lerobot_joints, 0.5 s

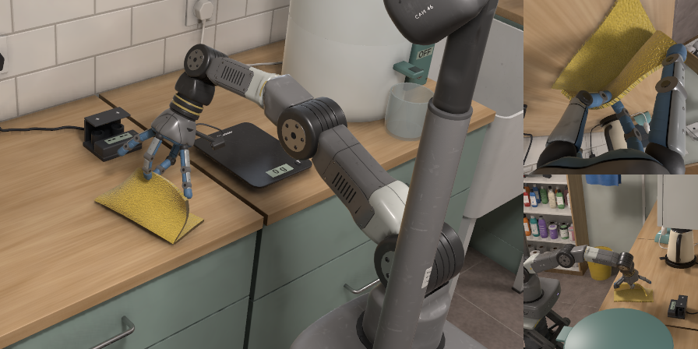R joints 0 60 37 31 84 -104, 549 119 84, 0 51 -86, -19 84 50, 4, tips 0 -8 122, 89 0 115, 0 9 123, -83 0 118. Torso joints 190. Camera -547 958 986, 59 -61 -54, -67 -74 10
{"j1.pos": -0.1, "j2.pos": 60.1, "j3.pos": 36.9, "j4.pos": 31.1, "j5.pos": 83.9, "j6.pos": -104.4, "grip.pos": 3, "thumb_x.pos": 0.0, "thumb_y.pos": -7.5, "thumb_z.pos": 122.3, "index_x.pos": 88.6, "index_y.pos": 0.0, "index_z.pos": 115.0, "middle_x.pos": 0.0, "middle_y.pos": 9.4, "middle_z.pos": 123.1, "ring_x.pos": -82.7, "ring_y.pos": 0.0, "ring_z.pos": 118.2, "t1.pos": 190.3}

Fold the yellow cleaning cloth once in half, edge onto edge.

{"j1.pos": 5.2, "j2.pos": 66.1, "j3.pos": 35.4, "j4.pos": 36.0, "j5.pos": 83.4, "j6.pos": -111.1, "grip.pos": 0, "thumb_x.pos": 0.0, "thumb_y.pos": -4.9, "thumb_z.pos": 121.2, "index_x.pos": 88.8, "index_y.pos": 0.0, "index_z.pos": 114.3, "middle_x.pos": 0.0, "middle_y.pos": 1.5, "middle_z.pos": 119.2, "ring_x.pos": -82.6, "ring_y.pos": 0.0, "ring_z.pos": 118.0, "t1.pos": 190.3}
